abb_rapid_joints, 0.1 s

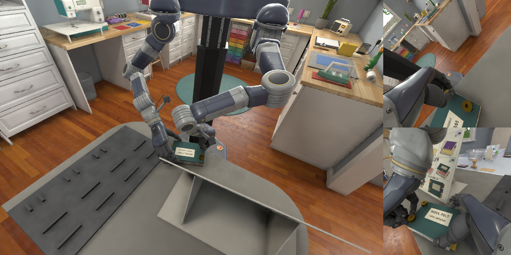R joints 90 37 -114 105 62 -35 20, 430 -82 36, -2 69 -72, 99 11 7, 96, tips 18 -7 123, 21 114 119, 4 97 125, -12 115 117, -28 112 97. L joints -3 77 -103 60 102 -106 -153, 396 26 38, 0 0 -100, 78 -63 0, 0, tips 25 -42 121, 23 -55 124, 6 -58 123, -10 -43 56, -22 -42 51. Torso joints 520. Base. Camera 883 -3 597, -73 -5 -69, -14 99 7
T_ROB_R: MoveAbsJ [90.1,37.0,-113.8,104.9,62.1,-35.4,20.0], vmax, fine, tool0;
T_ROB_R: g_MoveTo 96.0;
T_ROB_R: Set_thumb [17.9,-7.4,123.0];
T_ROB_R: Set_index [20.9,113.8,119.3];
T_ROB_R: Set_middle [3.9,96.7,124.6];
T_ROB_R: Set_ring [-12.4,114.7,116.6];
T_ROB_R: Set_little [-28.1,111.7,96.5];
T_ROB_L: MoveAbsJ [-3.3,77.3,-102.9,60.3,101.5,-106.0,-153.1], vmax, fine, tool0;
T_ROB_L: g_MoveTo 0.0;
T_ROB_L: Set_thumb [25.0,-41.7,120.7];
T_ROB_L: Set_index [22.8,-55.4,123.5];
T_ROB_L: Set_middle [5.8,-58.0,122.6];
T_ROB_L: Set_ring [-10.2,-42.8,56.1];
T_ROB_L: Set_little [-22.0,-42.0,51.2];
Set_torso [519.8];
Set_base [0.0,0.0,0.0];

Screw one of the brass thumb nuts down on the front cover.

T_ROB_R: MoveAbsJ [90.2,36.9,-114.1,104.8,61.9,-35.1,19.9], vmax, fine, tool0;
T_ROB_R: g_MoveTo 82.7;
T_ROB_R: Set_thumb [17.4,-5.2,123.8];
T_ROB_R: Set_index [21.0,113.6,119.4];
T_ROB_R: Set_middle [3.9,95.3,124.3];
T_ROB_R: Set_ring [-12.4,114.5,116.7];
T_ROB_L: MoveAbsJ [-3.5,77.1,-103.0,60.4,101.4,-105.6,-153.2], vmax, fine, tool0;
T_ROB_L: g_MoveTo 6.5;
T_ROB_L: Set_thumb [17.0,-35.7,122.7];
T_ROB_L: Set_index [22.8,-61.4,124.5];
T_ROB_L: Set_middle [5.8,-62.0,123.6];
T_ROB_L: Set_ring [-10.2,-41.8,58.1];
T_ROB_L: Set_little [-22.0,-41.0,52.2];
Set_base [0.0,-0.2,0.0];
